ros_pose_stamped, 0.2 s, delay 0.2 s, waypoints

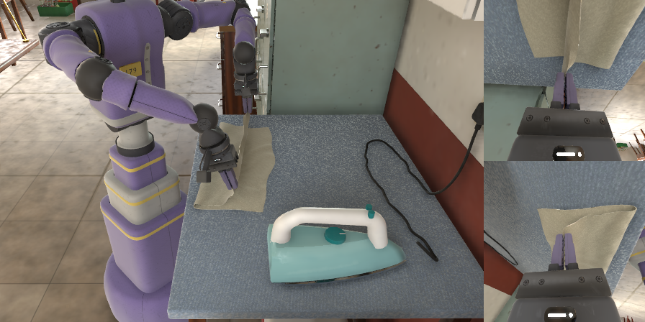R 478 -21 60, 26 20 -94, -74 -58 -33, 2. L 246 273 67, 6 4 -100, -79 -61 -7, 2. Camera 999 -514 616, -58 59 -57, 71 70 0
right_pose: {position: {x: 0.4779, y: -0.0209, z: 0.0603}, orientation: {x: -0.887, y: 0.432, z: -0.071, w: 0.150}}
right_gripper: {position: 0.0022}
left_pose: {position: {x: 0.2459, y: 0.2728, z: 0.0671}, orientation: {x: -0.898, y: 0.439, z: -0.016, w: 0.031}}
left_gripper: {position: 0.0022}

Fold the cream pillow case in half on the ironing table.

right_pose: {position: {x: 0.5055, y: -0.0037, z: 0.0280}, orientation: {x: -0.884, y: 0.417, z: -0.090, w: 0.194}}
right_gripper: {position: 0.0000}
left_pose: {position: {x: 0.2761, y: 0.2946, z: 0.0314}, orientation: {x: -0.898, y: 0.421, z: -0.056, w: 0.113}}
left_gripper: {position: 0.0000}
